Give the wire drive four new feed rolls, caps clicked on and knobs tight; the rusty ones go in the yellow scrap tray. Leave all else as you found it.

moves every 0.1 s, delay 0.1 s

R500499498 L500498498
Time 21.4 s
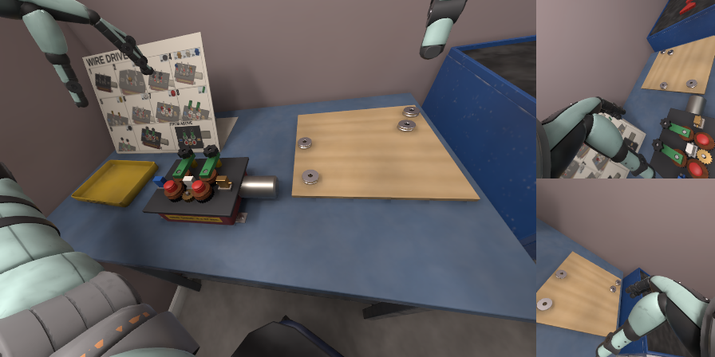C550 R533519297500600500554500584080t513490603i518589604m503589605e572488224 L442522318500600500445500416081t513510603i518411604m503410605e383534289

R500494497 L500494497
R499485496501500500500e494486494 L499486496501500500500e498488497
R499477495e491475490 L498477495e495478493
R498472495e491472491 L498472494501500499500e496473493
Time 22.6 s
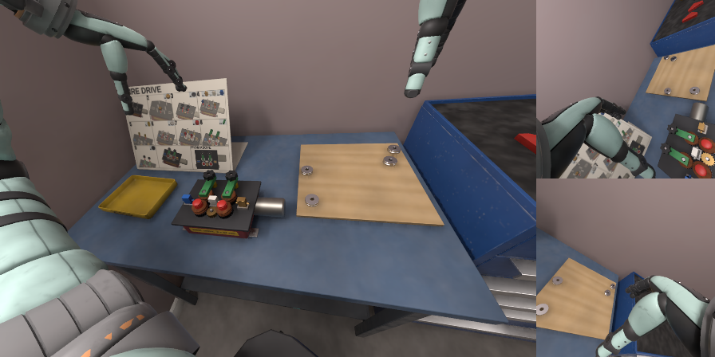C545 R541526307500600500556500583080t513490603i518589604m503589605e574490228 L450528329500600500444500417081t513510603i518411604m503410605e388537297

hold
B499502506
B497505519
B494509533
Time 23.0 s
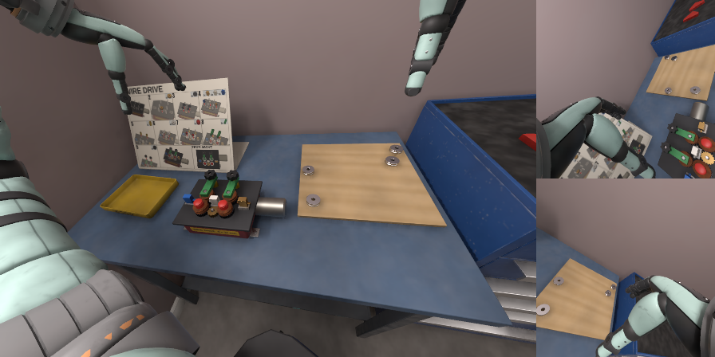C545 R540525307500600500556500583080t513490603i518589604m503589605e573490228 L450528328500600500444500417081t513510603i518411604m503410605e388537298

B492513547
B490517558
B488519565
B487519569
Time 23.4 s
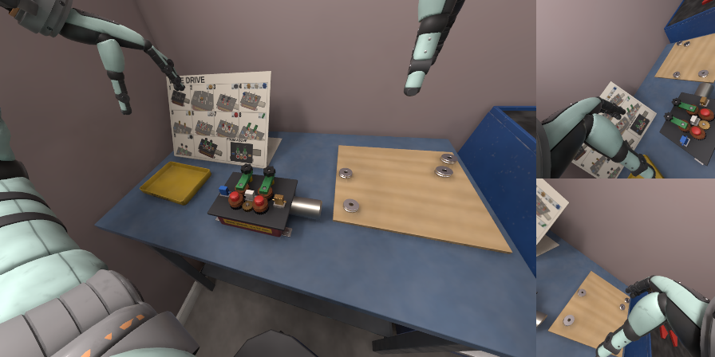C546 R540525307500600500556500583080t513490603i518589604m503589605e575490226 L450528328500600500444500417081t513510603i518411604m503410605e391537299

B487519569
B488518565
B490516559
B492514549
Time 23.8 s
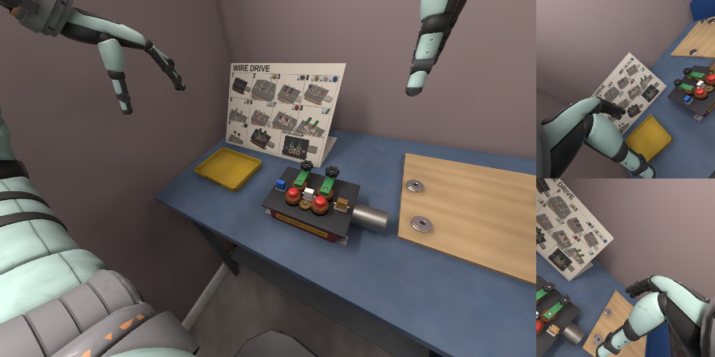C546 R541525307500600500556500583080t513490603i518589604m503589605e576490226 L450528328501600500444500417081t513510603i518411604m503410605e392537299

B494510535
B496506521
hold
hold
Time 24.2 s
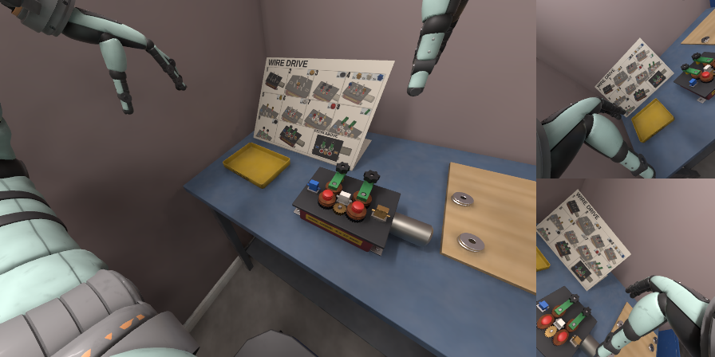C546 R541525307500600500556500583080t513490603i518589604m503589605e575490228 L451528328501600500444500417081t513510603i518411604m503410605e389537297

hold
hold
hold
hold
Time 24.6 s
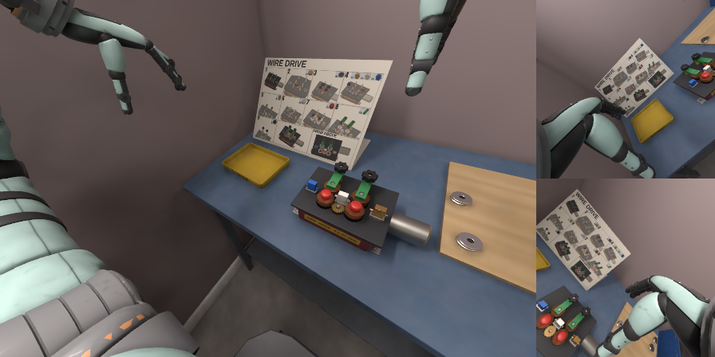C545 R540525307500600500556500583080t513490603i518589604m503589605e574490228 L450528329500600500444500417081t513510603i518411604m503410605e388537297

hold
hold
hold
hold
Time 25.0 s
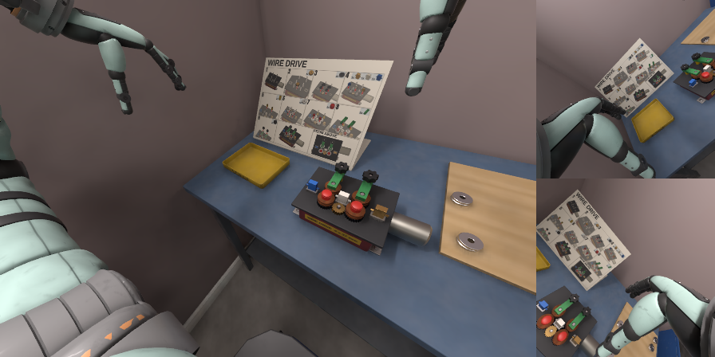C545 R541525307500600500556500583080t513490603i518589604m503589605e574490228 L450528328500600500444500417081t513510603i518411604m503410605e388537297

Li501500500
Li502500500m501500500
Lm502500500
hold
hold
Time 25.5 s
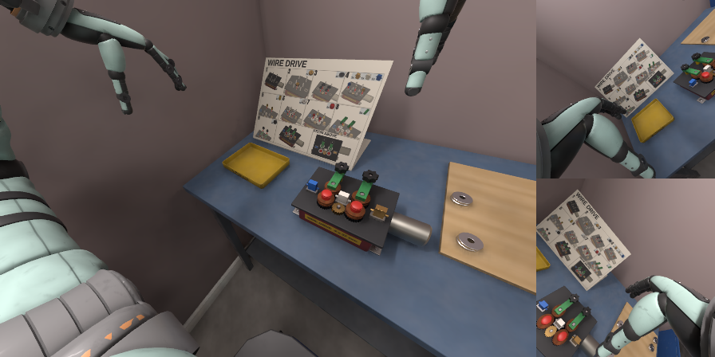C546 R540525307500600500556500583080t513490603i518589604m503589605e574490228 L450528328500600500444500417081t513510603i520411604m505410605e388537297

hold
hold
hold
hold
Ri501500500
Ri502500500m501500500
Rm502500500
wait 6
L501500500
L503502502499500499500
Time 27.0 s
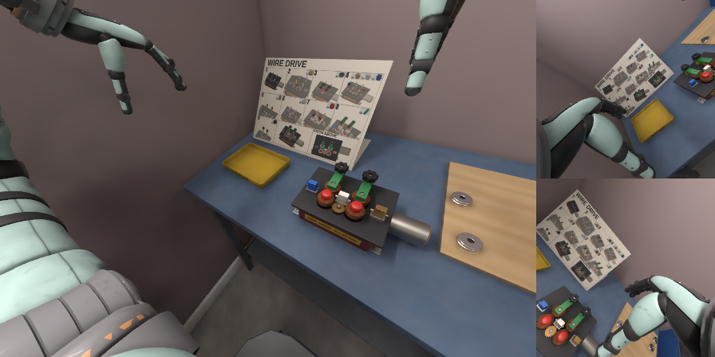C545 R540525307500600500556500583080t513490603i520589604m505589605e574490228 L450528329500600500444500417081t513510603i520411604m505410605e388537297

L505505504498500499500
L506507507497500499500e502505505
L507509509497500498500e503507507
L509511512497501497500e503507507
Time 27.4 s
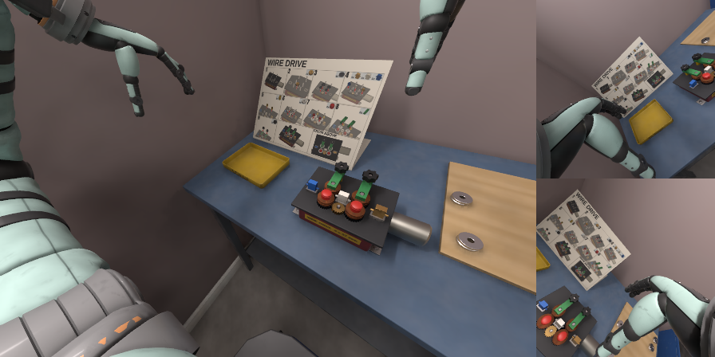C546 R540525307500600500556500583080t513490603i520589604m505589605e574490228 L453531332502600496444498417081t513510603i520411604m505410605e388538298

L511513513497501497500e504505507
L514515514497501497500e505505508
L516517516497501497500e506507510
L517518517498501498500e507507511
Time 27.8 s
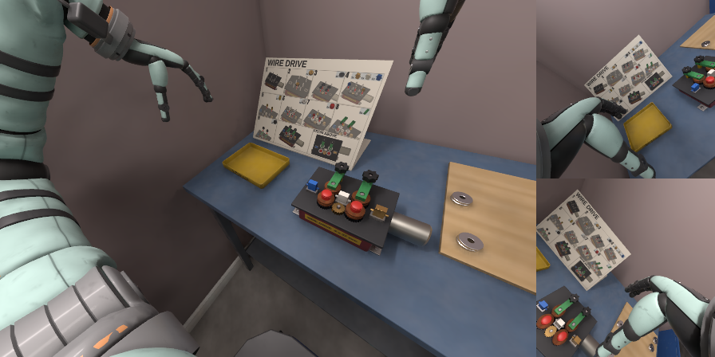C546 R540525307500600500556500583080t513490603i520589604m505589605e574490228 L458538338506599491443496418081t513510603i520411604m505410605e390541301

L519519518498502498500e508507512
L521521519498502497500e508508512
L522521518499502497500e509506512
L522522517500503498500e510504512
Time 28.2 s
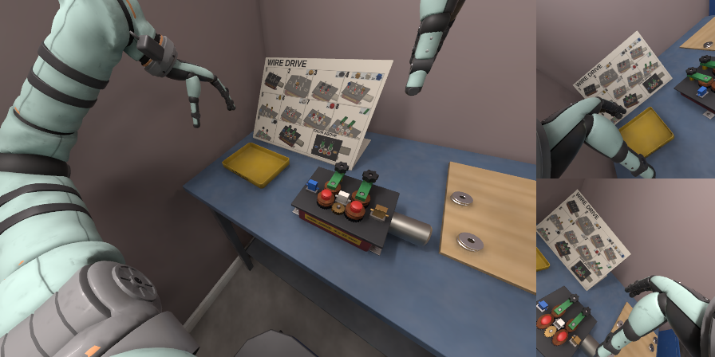C546 R540525307500600500556500583080t513490603i520589604m505589605e574490228 L467548347509599486441494420081t513510603i520411604m505410605e393543306

L523522517501504499500e511504513
L523522517502504500500e512503513
L523521515503503500500e512502512
L522520514503503500500e511502511
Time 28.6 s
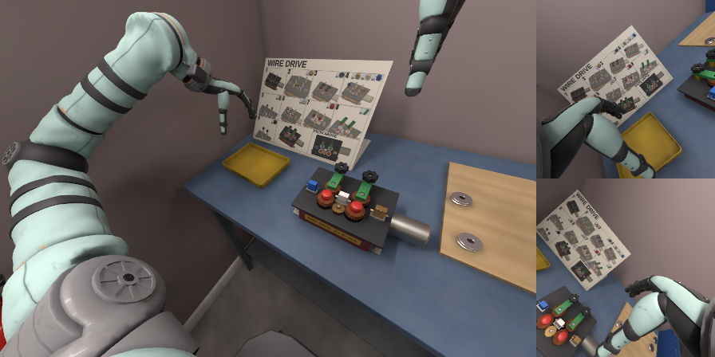C545 R540525307500600500556500583080t513490603i520589604m505589605e574490228 L476557355508599486437494423081t513510603i520411604m505410605e398544311

L520518513504504501500e511499510
L517516511505504501500e511498509
L515515509505504501500e510495507
L513513509504504502500e509495506
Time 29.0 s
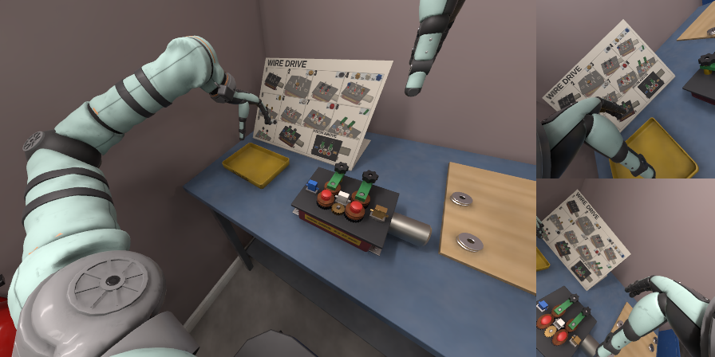C546 R540525307500600500556500583080t513490603i520589604m505589605e574490228 L485567362505599491432497427081t513510603i520411604m505410605e403543315

L511511508504503502500e509496506
L509510506504503502500e506497504
L506507504504503501500e505497503
L504505503504502501500e505498503
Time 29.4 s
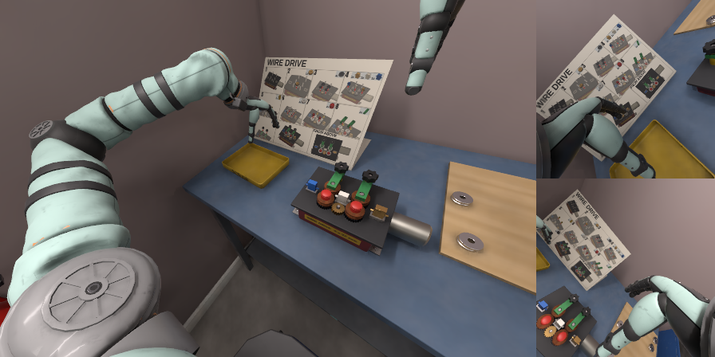C546 R540525307500600500556500583080t513490603i520589604m505589605e573490228 L489573365501600497428499430081t513510603i520411604m505410605e406540317

L503503502503501501500e505498503
L502501501e503499502
Le501500501
hold
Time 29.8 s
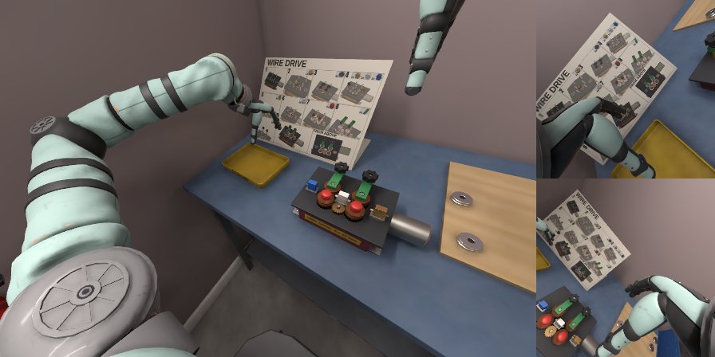C546 R540525307500600500556500583080t513490603i520589604m505589605e574490228 L490575367500600500427500431081t513510603i520411604m505410605e408539318

hold
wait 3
L501497497
L500496497
hold
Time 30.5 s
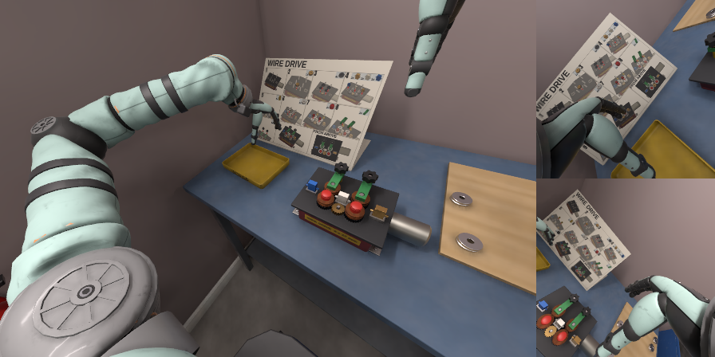C545 R540525307500600500556500583080t513490603i520589604m505589605e574490228 L490575367500600500427500431081t513510603i520411604m505410605e408539318

hold
hold
R500499498
R497500499500500502500
R493503500500500506500
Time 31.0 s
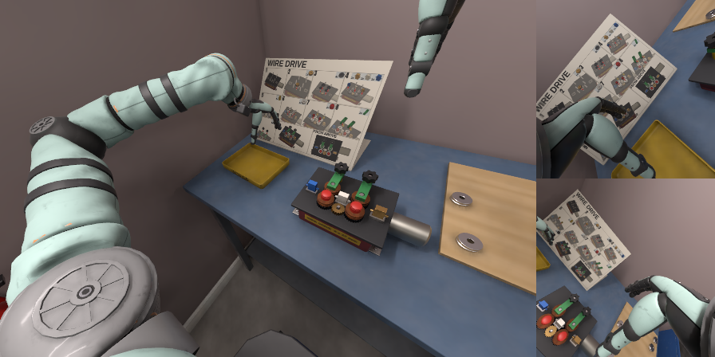C545 R540525307500600500556500583080t513490603i520589604m505589605e574490228 L490574367500600500427500431081t513510603i520411604m505410605e407539318

R488507501500500511500e503505505
R482509502500500515500e504506506
R475510502499500520500e506509508
R469510501498501526500e508511509
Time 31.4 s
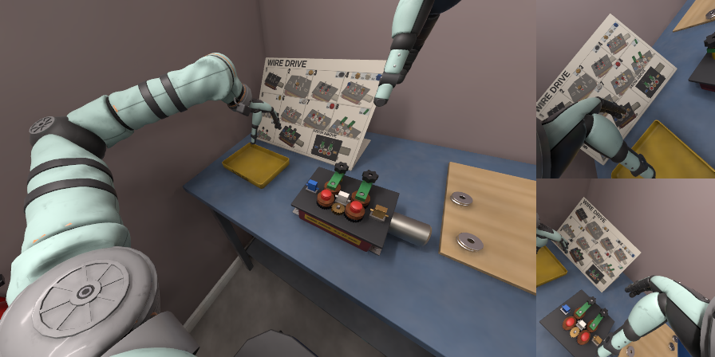C546 R532529308481598499555511583080t513490603i520589604m505589605e575492230 L490574367500600500427500431081t513510603i520411604m505410605e407539318

R464508500497503532500e510513511
R460503500495506537500e512515512
R457497499492509542500e513517513
R457490499488512547500e514520513
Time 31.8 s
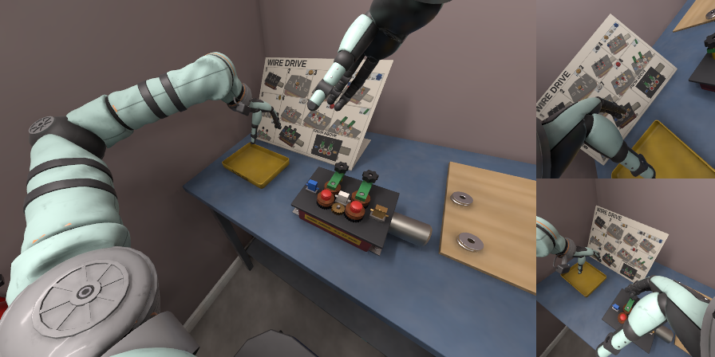C546 R514531309436577497547542578080t513490603i520589604m505589605e578496233 L490574367500600500427500431081t513510603i520411604m505410605e407539318

R460480501484515552500e515522513
R467470504479518556500e517525513
R478462509473520559500e517527513
R492458516467522563500e518530513
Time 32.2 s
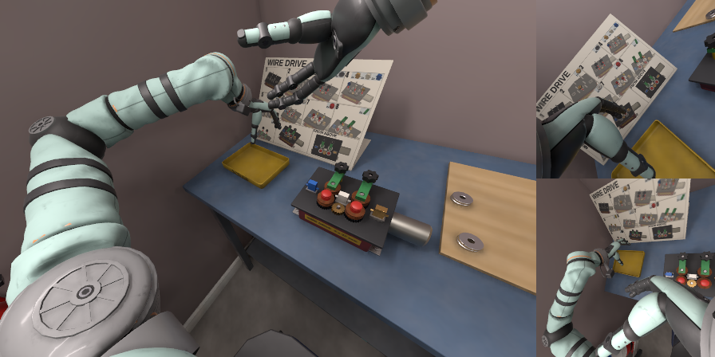C546 R496519311401508507511585551080t513490603i520589604m505589605e584504238 L490574367500600500427500431081t513510603i520411604m505410605e407539318

R508459525460524564500e517531512
R525466532454524565500e516532511
R537478538449524566500
R540492539445524565500
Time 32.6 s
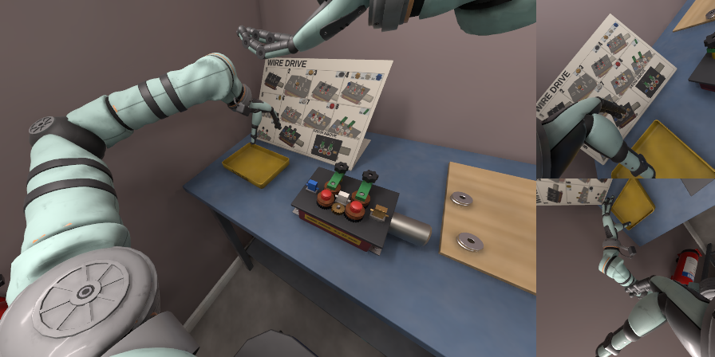C546 R503502325440445558434575504080t513490603i520589604m505589605e591516243 L490574367500600500427500431081t513510603i520411604m505410605e407539318

R529506534445521561500
R514515526449519555500e489505512 L500498498
R502521517452519551500e483496511
R497526510455520548500e480490509
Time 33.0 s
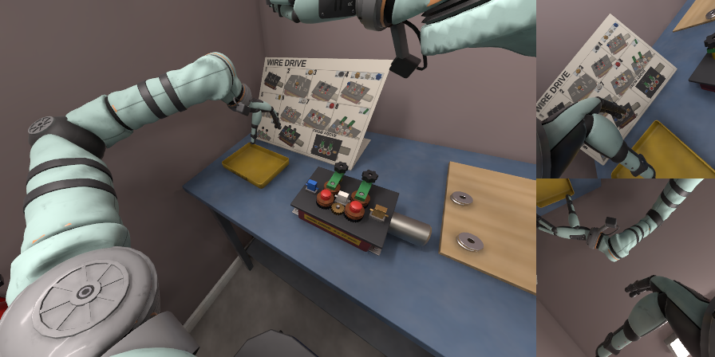C546 R515507341503489599400494502080t513490603i520589604m505589605e590521246 L490574367500600500427500431081t513510603i520411604m505410605e407539317

R498530504459523546500e479489508
R501533498462526544500e480490507
R506537495465529541500e482495508
R513540493468533538500
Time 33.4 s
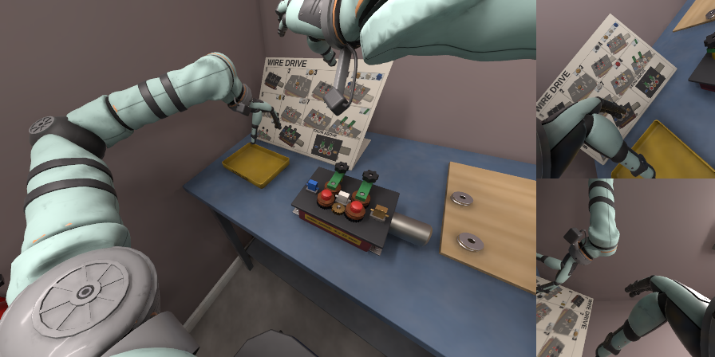C546 R516524343519557580433448553080t513490603i520589604m505589605e583517250 L490574367500600500427500431081t513510603i520411604m505410605e408539318

R519542490471536535500
R522540486474537530500e494509508
R521537483477537525500e493510509
R518533481480535520500e493509508
